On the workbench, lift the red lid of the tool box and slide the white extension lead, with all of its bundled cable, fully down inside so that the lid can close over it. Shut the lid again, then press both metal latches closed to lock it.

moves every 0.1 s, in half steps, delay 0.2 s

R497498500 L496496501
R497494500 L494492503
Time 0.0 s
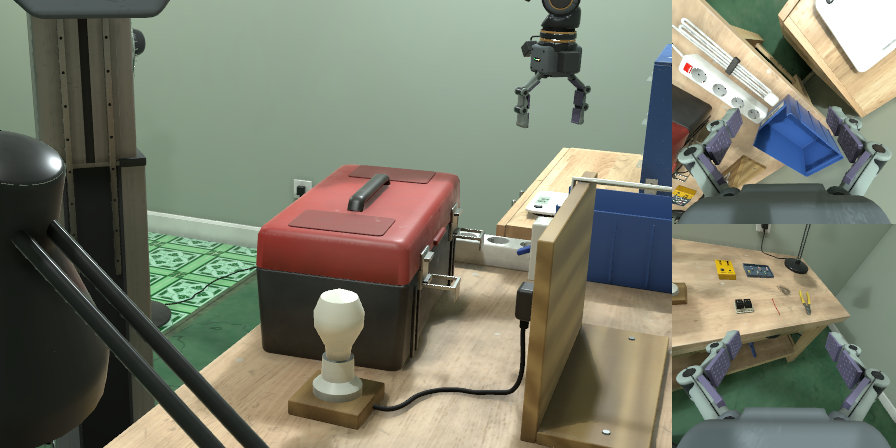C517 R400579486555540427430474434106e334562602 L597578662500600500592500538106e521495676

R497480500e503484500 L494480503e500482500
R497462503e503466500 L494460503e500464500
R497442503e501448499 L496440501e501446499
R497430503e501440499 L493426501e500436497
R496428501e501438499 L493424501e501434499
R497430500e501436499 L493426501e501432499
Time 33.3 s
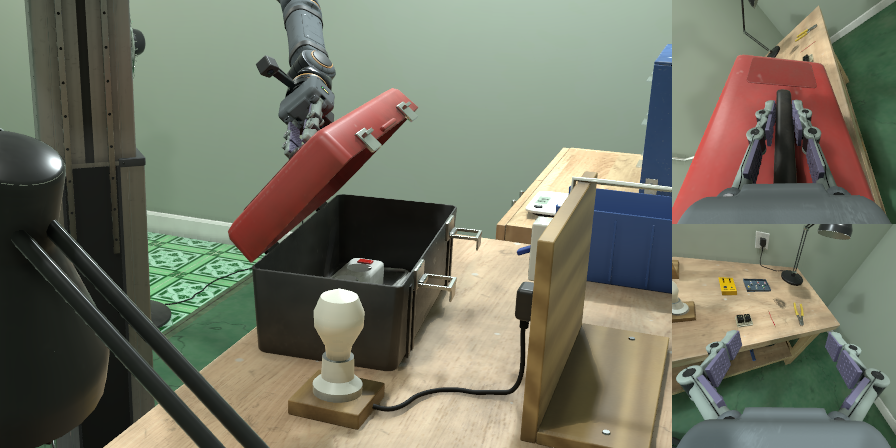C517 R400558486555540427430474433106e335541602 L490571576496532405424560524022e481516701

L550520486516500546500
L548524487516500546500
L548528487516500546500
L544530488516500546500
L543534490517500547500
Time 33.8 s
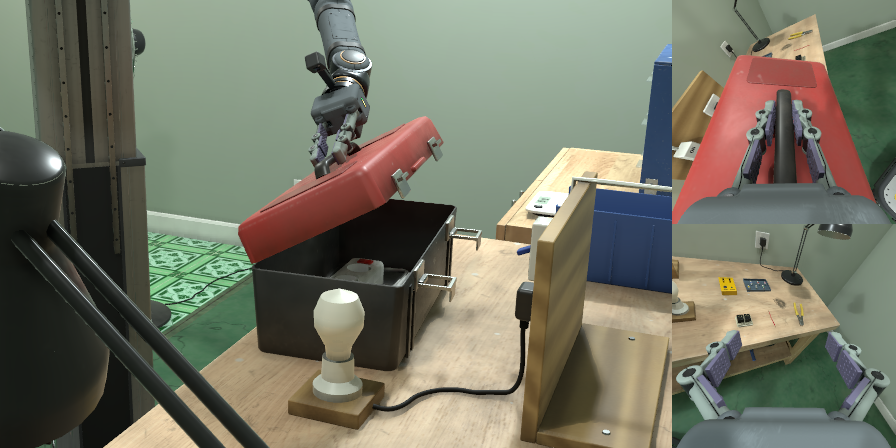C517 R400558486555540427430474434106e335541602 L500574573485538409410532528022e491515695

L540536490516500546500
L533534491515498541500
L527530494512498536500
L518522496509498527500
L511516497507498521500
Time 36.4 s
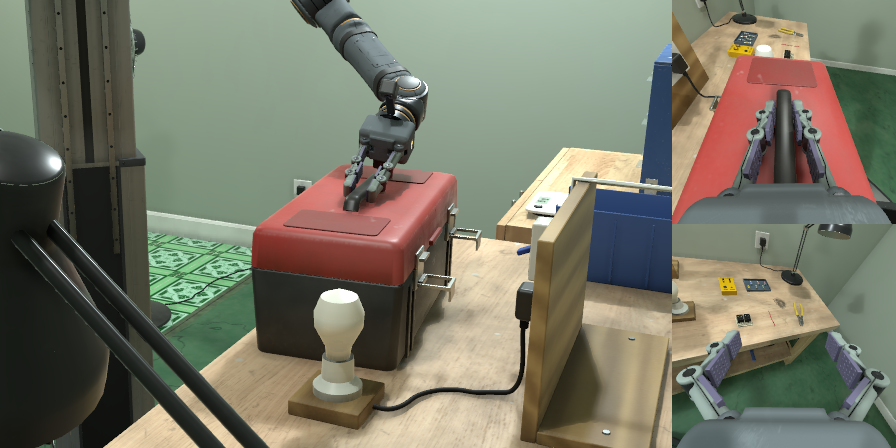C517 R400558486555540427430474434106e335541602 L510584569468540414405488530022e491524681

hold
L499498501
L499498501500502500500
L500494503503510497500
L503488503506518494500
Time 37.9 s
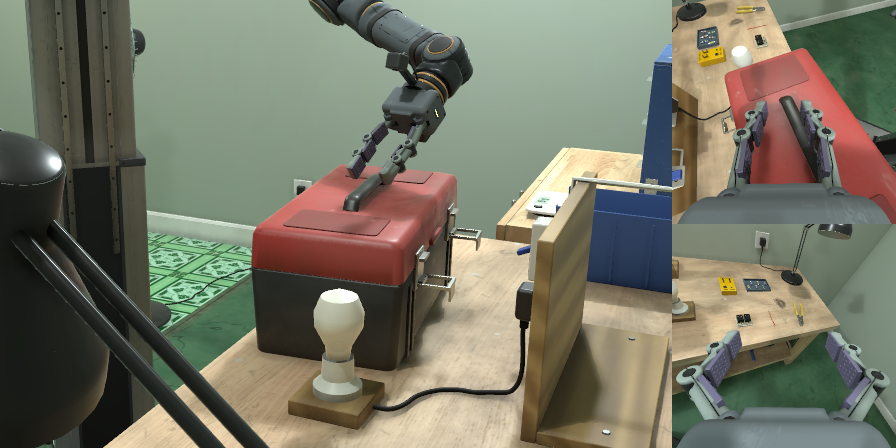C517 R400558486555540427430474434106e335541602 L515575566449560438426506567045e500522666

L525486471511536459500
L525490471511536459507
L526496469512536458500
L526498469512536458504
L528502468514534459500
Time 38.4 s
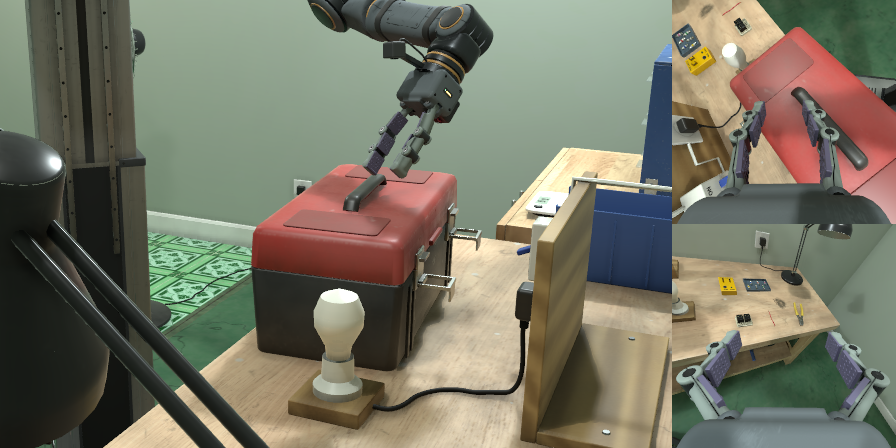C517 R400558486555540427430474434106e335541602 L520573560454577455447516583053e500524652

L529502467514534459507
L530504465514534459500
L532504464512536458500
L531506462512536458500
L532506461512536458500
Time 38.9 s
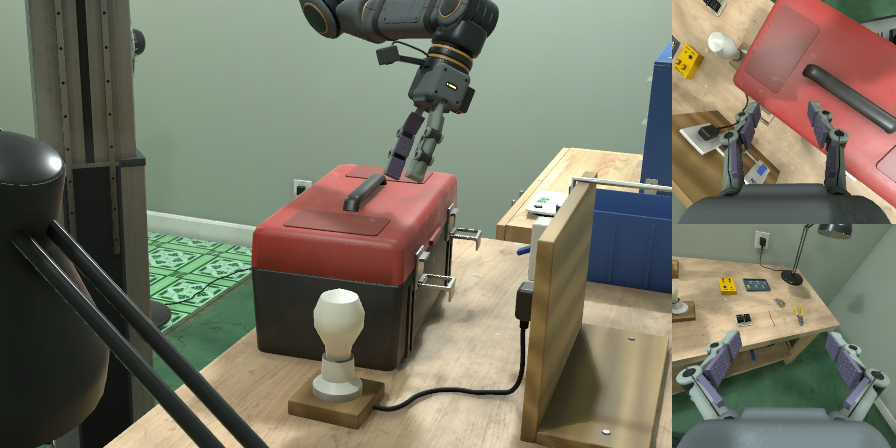C517 R400558486555540427430474434106e334541602 L525574554467590472472520594064e497524636

L532506458512534458500
L532506458512534458500
L533506457512534455500
L535506458514536456500
L535504458514536456500
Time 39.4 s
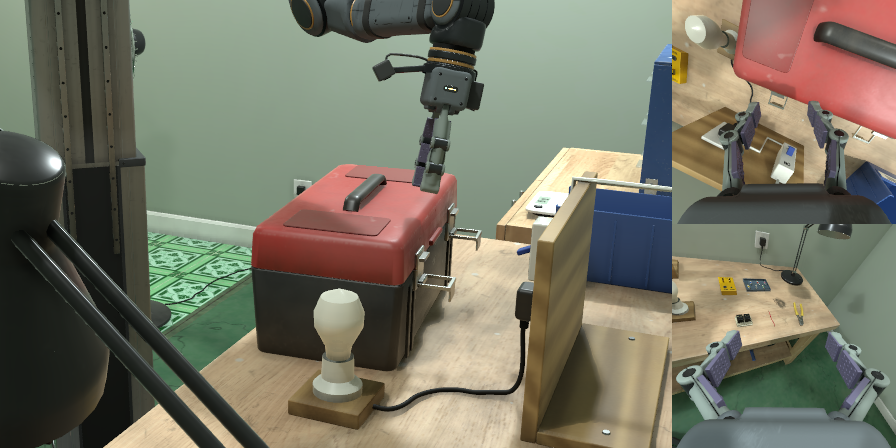C517 R400558486555540427430474434106e334541602 L532575546487598485499515599064e493522621

L533504460514536459500
L529504464512532463500
L522502471509526469500
L513502482505518479500
hold
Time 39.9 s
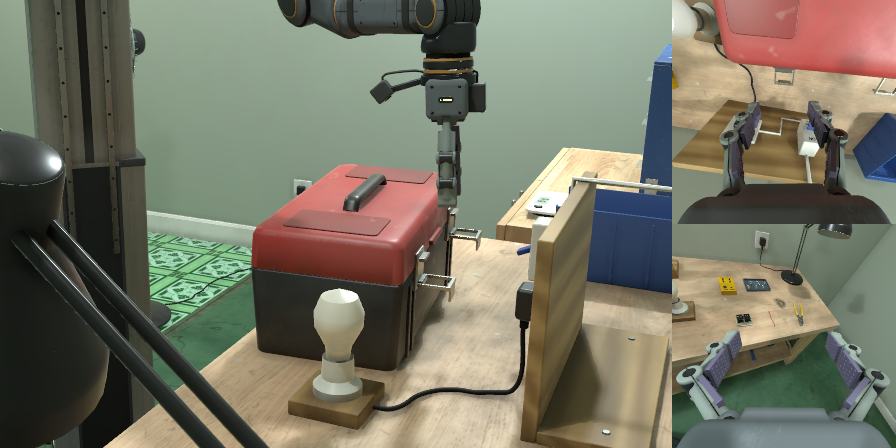C517 R400558486555540427430474434106e334541602 L539577538510599494524504597064e488517610

L501500499500504494500
L501498501
hold
hold
hold
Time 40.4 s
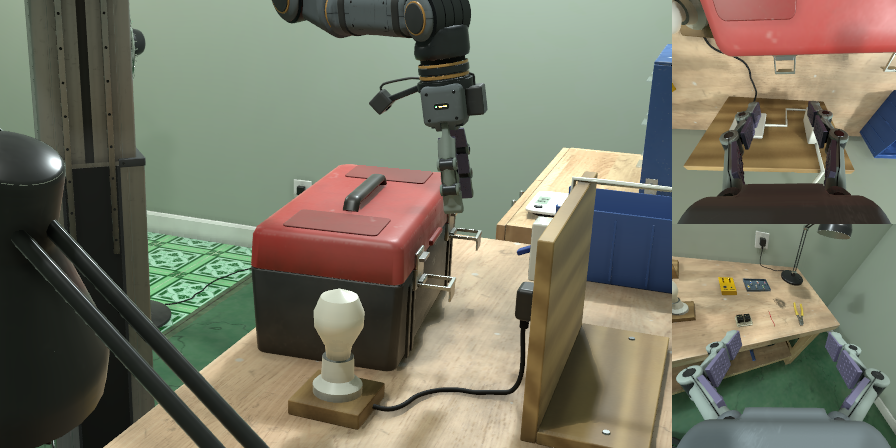C517 R400558486555540427430474434106e334541602 L540577536516599495530500595064e487517609

R499500501 L497498503
R499508501e504510496 L497506503e500506497
R499524501e503526497 L497522503e500522497
R500542503e503544497 L497544503e500538494
R499560501e504556499 L499562501e500550494
R499568501e504562499 L499568501e500554494
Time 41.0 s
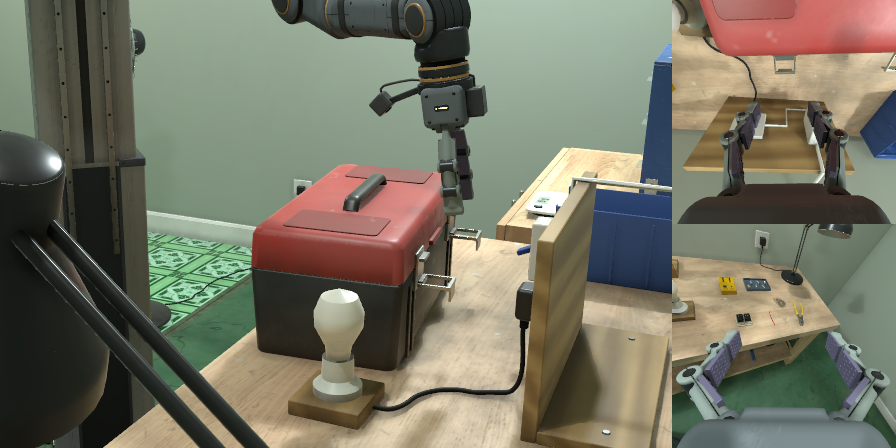C517 R400560486555540427430474433106e334544602 L540579536516598495530500595064e487519609

R499568501e504562499 L500566503e500556494
R499564501e504560499 L498562504e502556496
R498556504e503560497 L498556504e500556497
R498554504e503560497 L498554504e502556496
R500548503e502560496 L499548501e502556496
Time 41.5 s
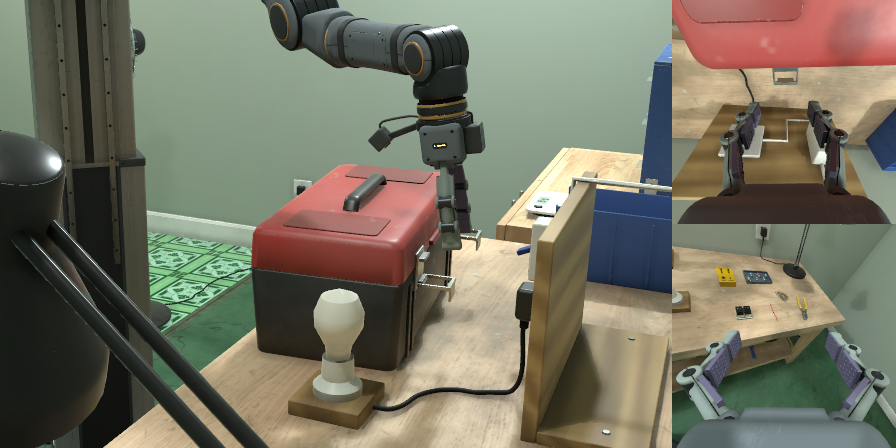C517 R400572486555540427430474434106e335555602 L540592536516599495530500595064e487531608

R499536501e500550494 L499534501e502546496
L499518501
hold
hold
hold
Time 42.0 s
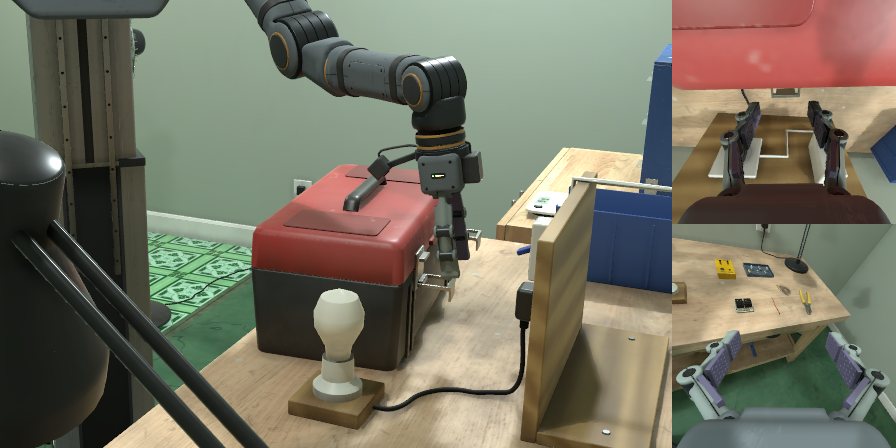C517 R400580486555540427430474433106e334563602 L540599536516598495530500595064e487539609

hold
hold
L499500501
L498510504
L500522508
L500536508
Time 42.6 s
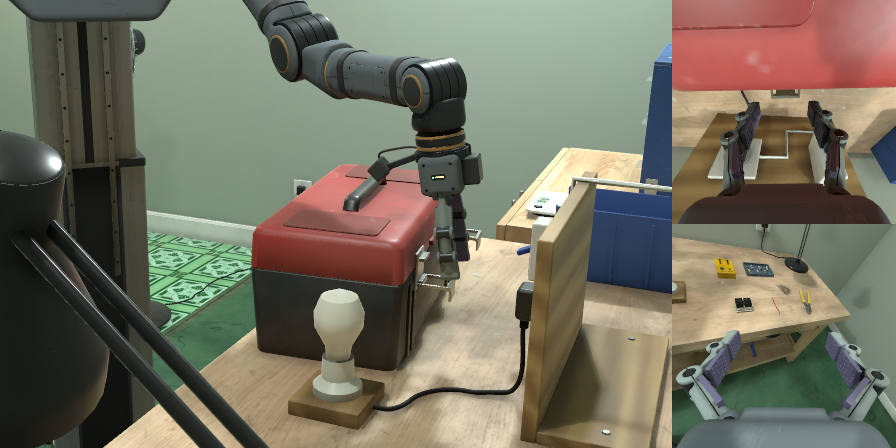C517 R400580486555540427430474433106e334564602 L540599536516599495530500595064e487539609

L500542506
L498540504
L497532503
R499498501 L497520503
hold
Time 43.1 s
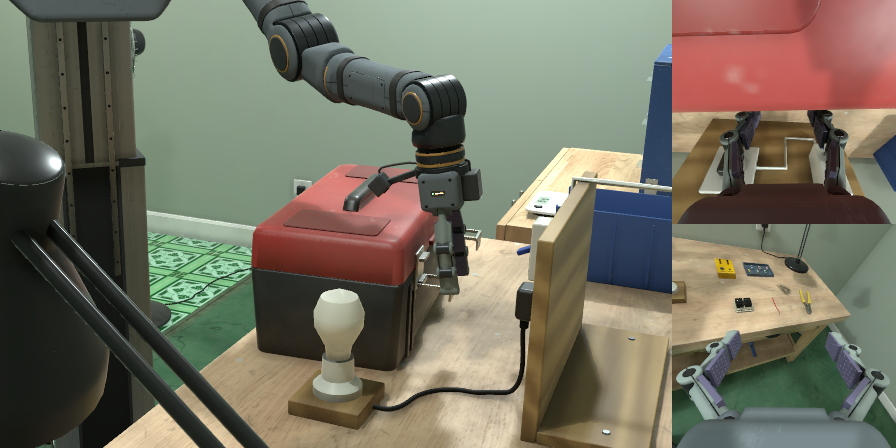C517 R400580486555540427430474433106e334564602 L540606537516599495530500595064e487539608

hold
L498498504500500500472
hold
hold
hold
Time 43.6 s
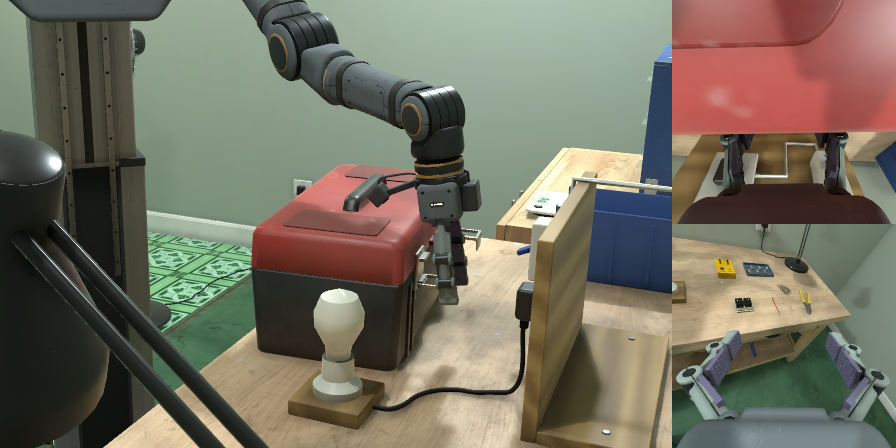C517 R400580486555540427430474433106e334564602 L540608537516599495530500595060e487539608

hold
hold
L500496503
L500488503499500499494
L500476503500500497500
L496462504499500496500
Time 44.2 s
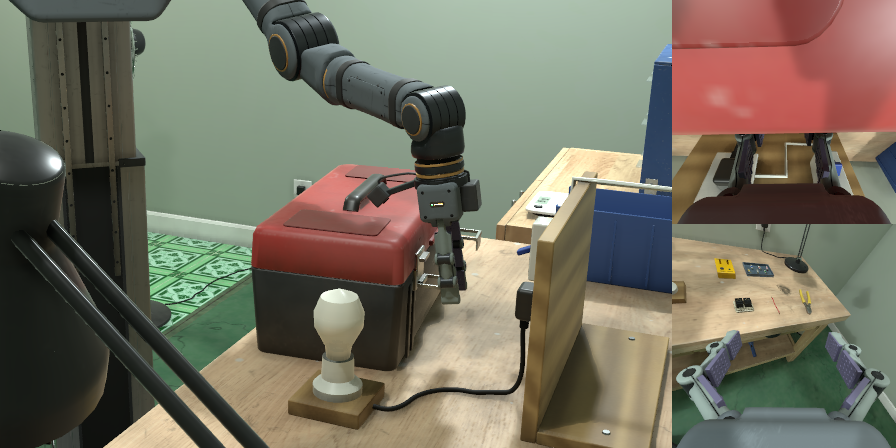C517 R400580486555540427430474433106e334564602 L540608537516599495530500595041e487539608

L491452505497500494500
L483448508497500494500
L474450511497500494500
L467454512497500494500
L461460515497500494500
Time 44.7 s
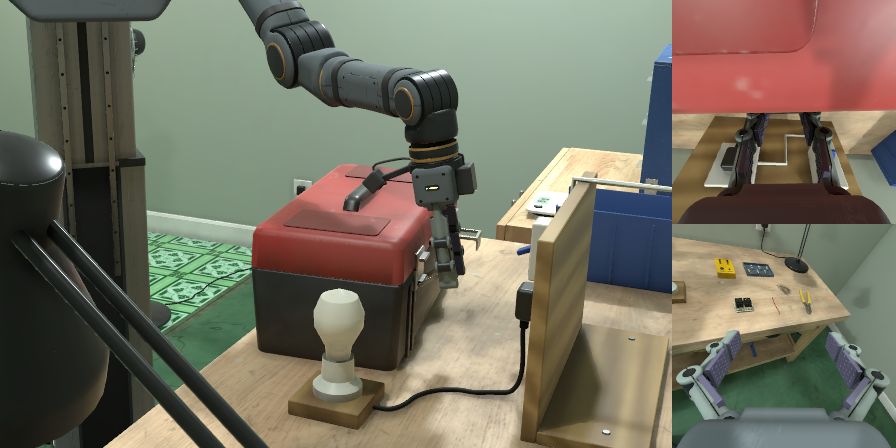C517 R400580486555540427430474433106e334564602 L538601538520598494530500595041e485543612

L462468512499500496500
L466474511499500496500
L476478507
L483482505499500499523
L490488504
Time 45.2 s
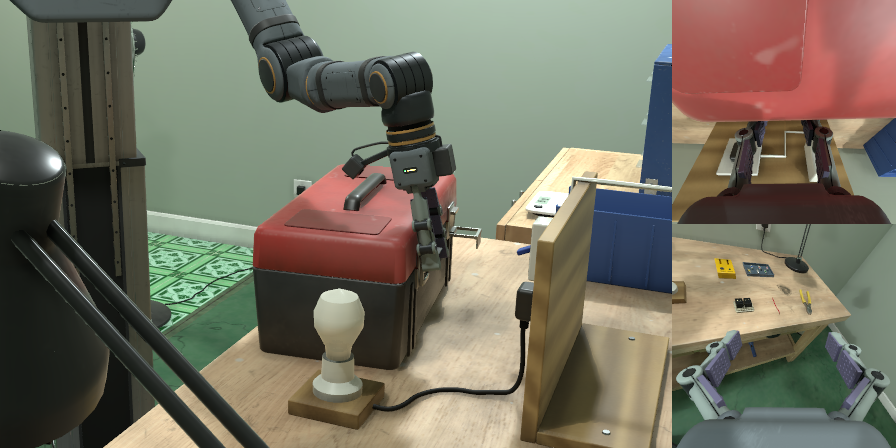C517 R400580486555540427430474433106e334564602 L533597540523597493530500595041e481549616

hold
hold
hold
hold
L503498500
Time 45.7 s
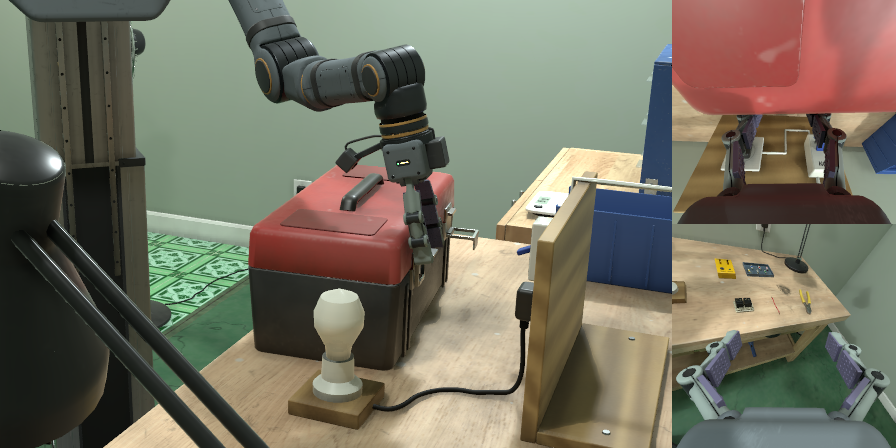C517 R399580486555540427430474434106e334563602 L531596540523597492530500595064e481549616

L511482497
L524464502
L538458528501500501500
L550466563
L556480599501500504500
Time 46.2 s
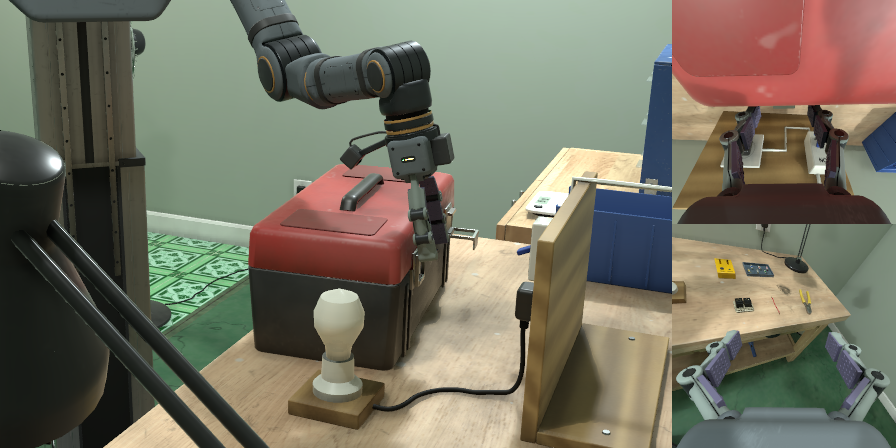C517 R400580486555540427430474433106e334564602 L534592540523597493530500595064e483547616

L559496626501500504500
L558508638501500504500
L558520644503500506500
L555530644503500506500
L555538641503500506500
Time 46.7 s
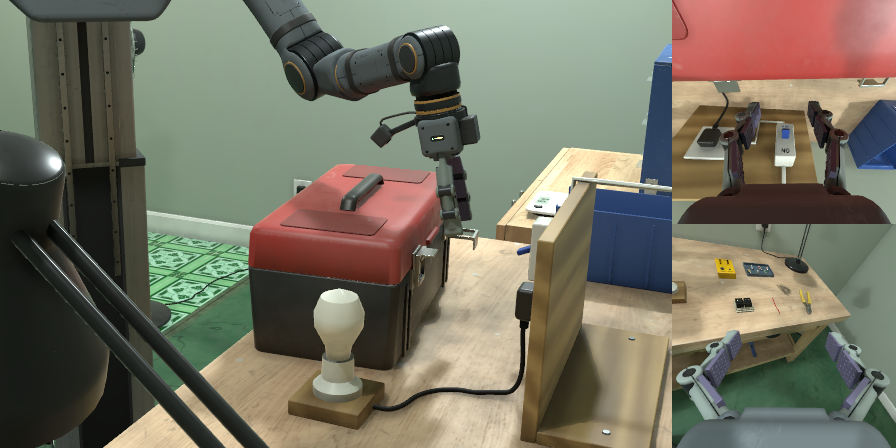C517 R400580486555540427430474433106e334563602 L545592561521598493530500596064e494549635

L554542640503500506500
L551542634503500506500
L539550607
L525554573
L511554537
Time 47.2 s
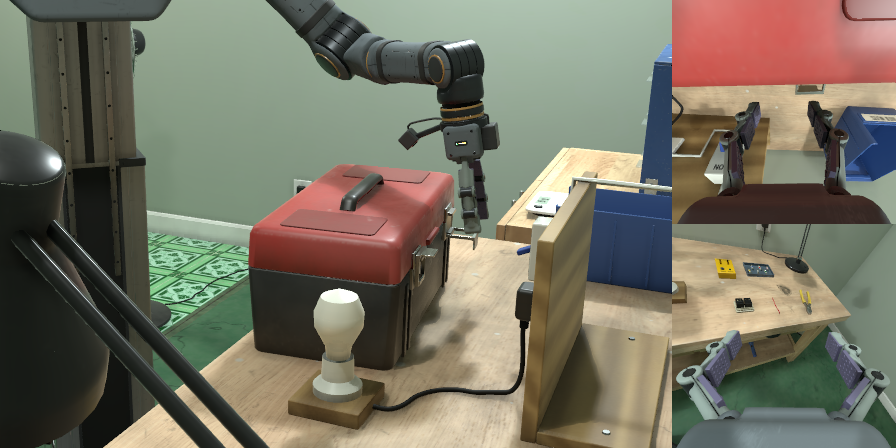C517 R400580486555540427430474433106e334563602 L555600586518598495530500596064e504542660

L502546517
L498530504500500500500
hold
L497504503
L497500503500500500472
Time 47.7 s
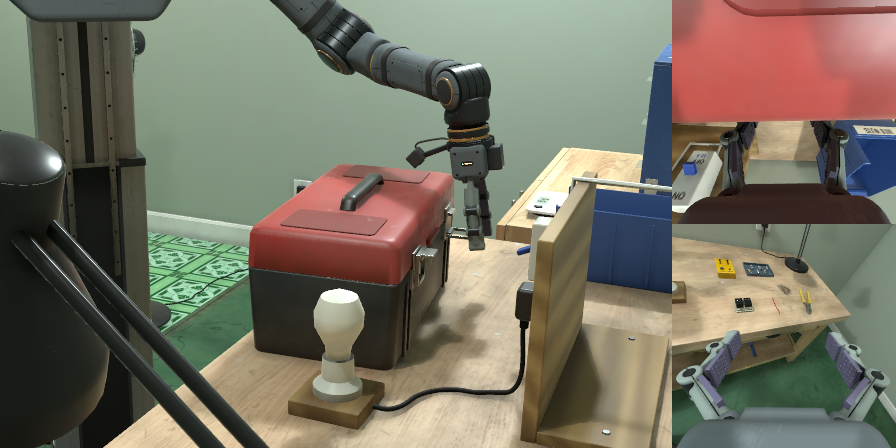C517 R400580486555540427430474433106e335564602 L557608591517598495529500596064e503543662

L497498503
hold
hold
hold
hold
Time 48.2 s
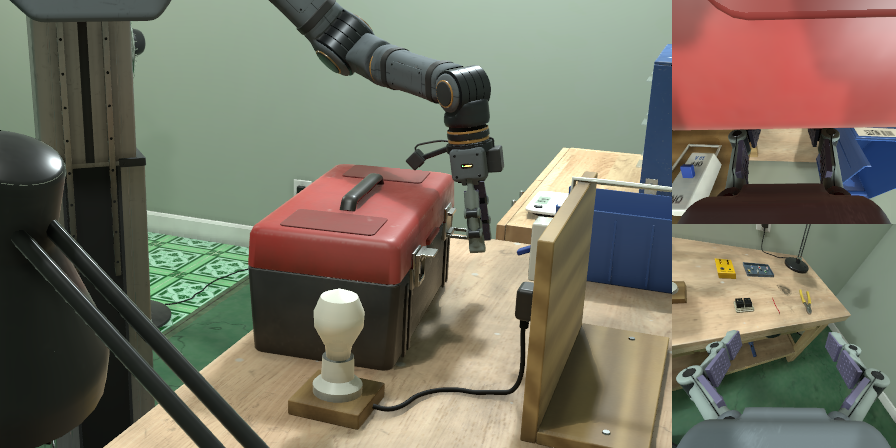C517 R400580486555540427430474433106e335564602 L557608591516599495529500596041e503543661

L499496501
L499486501499500499494
L499476501
L494462503499500496500
L490452504499500496500
L481448507499500493500
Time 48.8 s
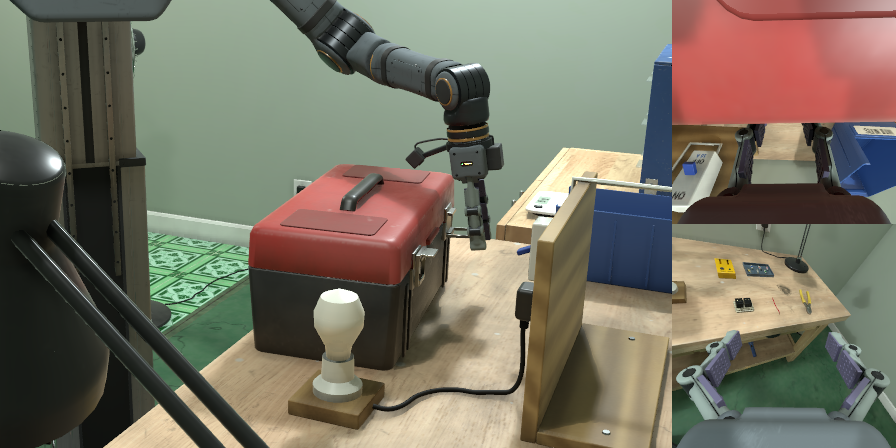C517 R400580486555540427430474433106e334564602 L557606591517598494529500596041e504542663

L476448509499500493500
L467454512499500493500
L463460513497500494500
L463468513
L464474512
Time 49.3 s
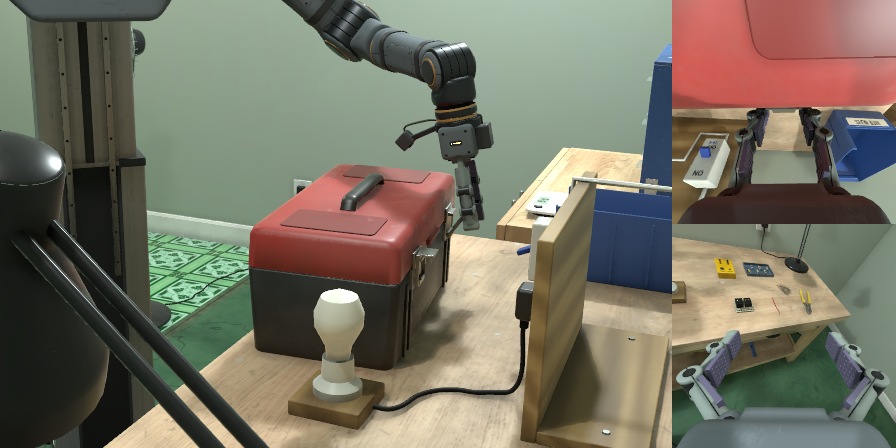C517 R400580486555540427430474433106e334564602 L552599592522597493529500596041e507537670

hold
L483478505499500499500
L490480504
hold
hold
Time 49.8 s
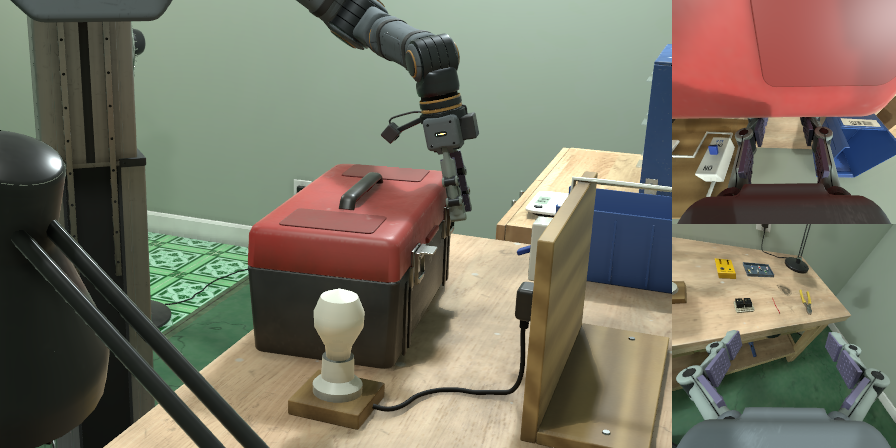C517 R400580486555540427430474433106e334564602 L549597593523597493529500596041e508532674

hold
L499496501
L500502500500502500500
L500504500
L497506500500502500523
L496502501
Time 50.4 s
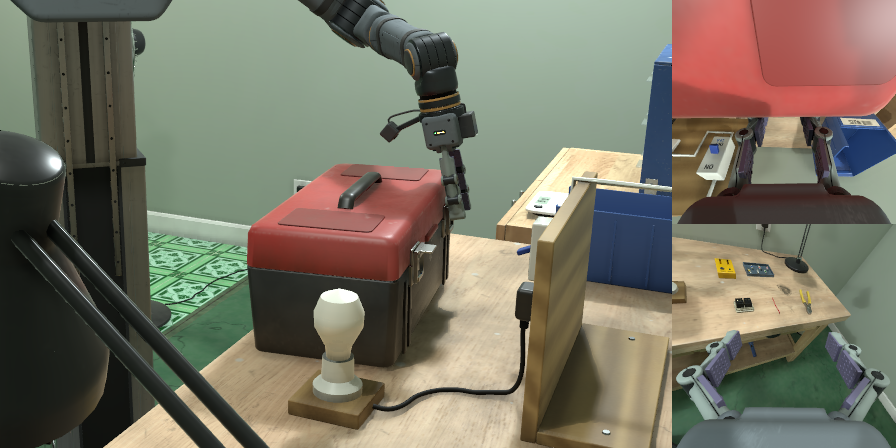C517 R400580486555540427430474433106e334564602 L549597593523597493529500596041e508533674

hold
hold
hold
hold
L499496501
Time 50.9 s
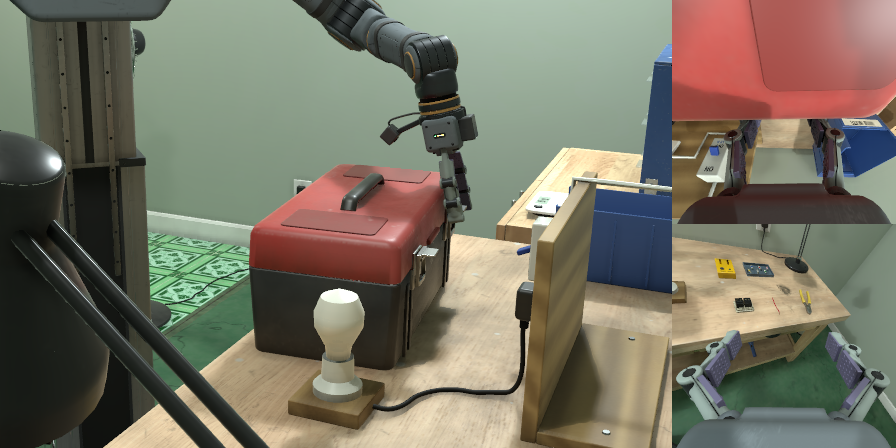C517 R400580486555540427430474434106e335564602 L549598593523597492530500595064e507534674

L504480502
L510458499
L517428495
L520404489500500500540
L516380485500498500540
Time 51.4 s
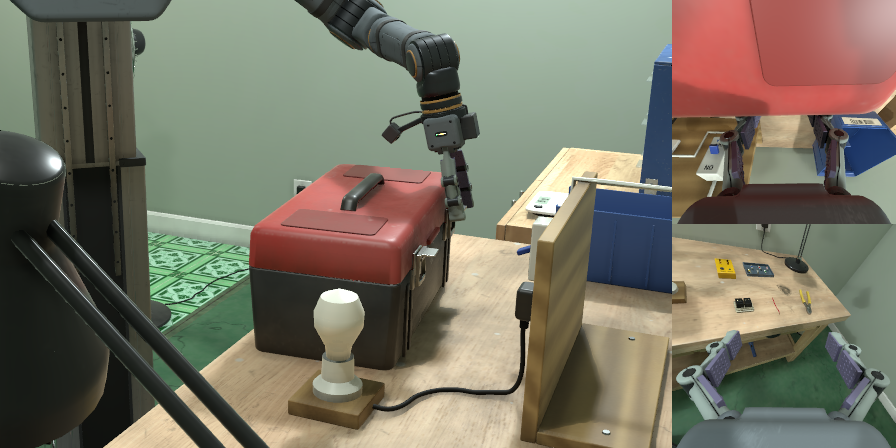C517 R400580486555540427430474434106e335564602 L550595593523597492530500595064e510531674

L510368482500498500540
L506372483500500500534
L503390486
L500424492
hold
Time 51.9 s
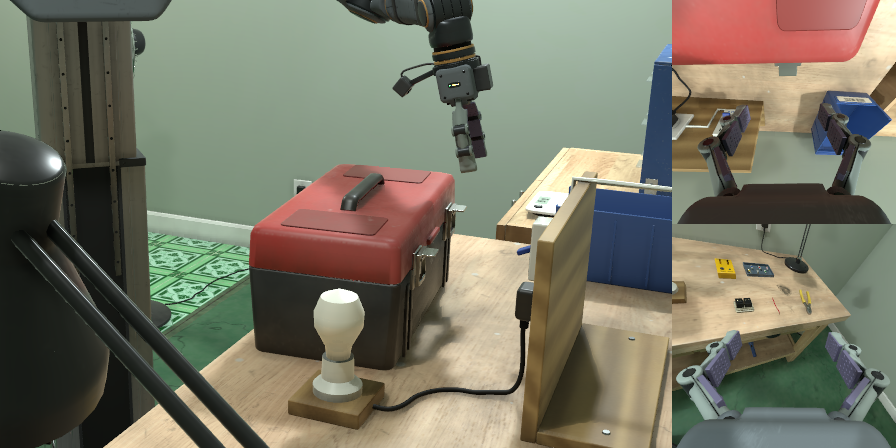C517 R400580486555540427430474434106e335564602 L553574590523597492530500596102e517518672

hold
hold
hold
L497496503
hold
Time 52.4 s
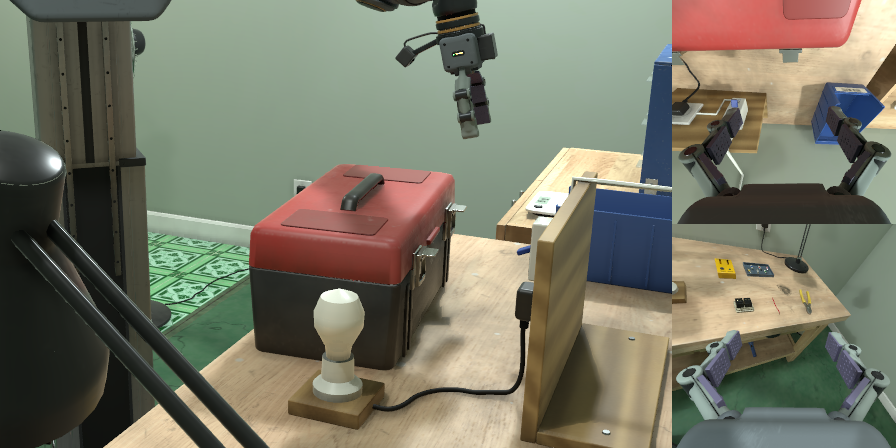C517 R400580486555540427430474434106e335564602 L553567589523597492530500595106e518517671

hold
hold
hold
L496496504
hold
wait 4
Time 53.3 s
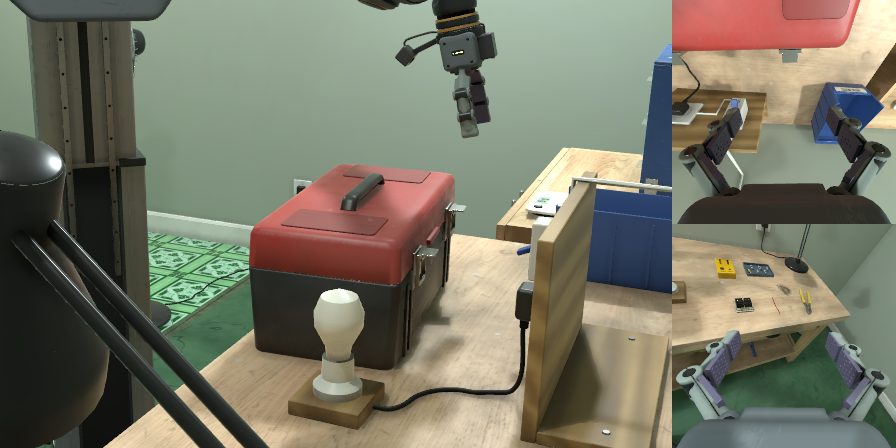C517 R400580486555540427430474434106e335564602 L553566589523597492530500595106e518516672

hold
hold
hold
hold
hold
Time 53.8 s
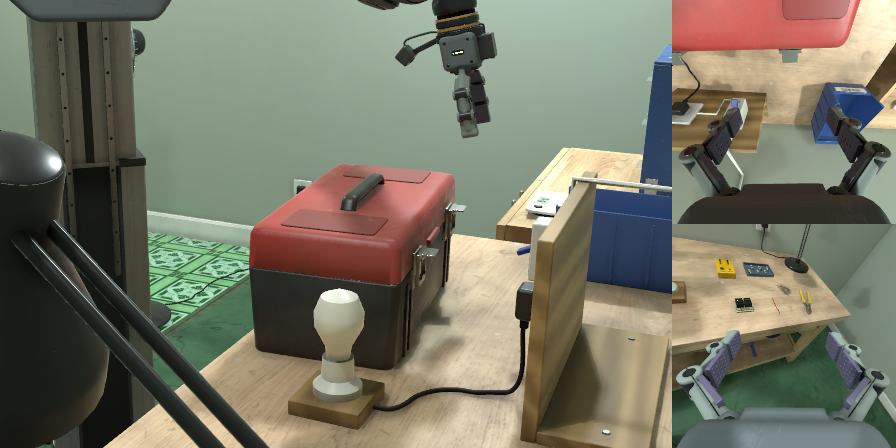C517 R400580486555540427430474434106e335564602 L553566589523597492530500595106e518516672

hold
hold
hold
hold
hold
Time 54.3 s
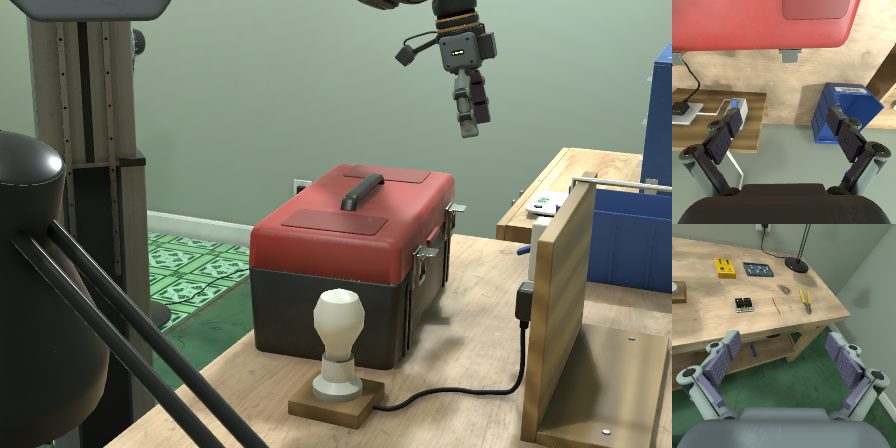C517 R400580486555540427430474434106e335564602 L553566589523597492530500595106e518516672

done
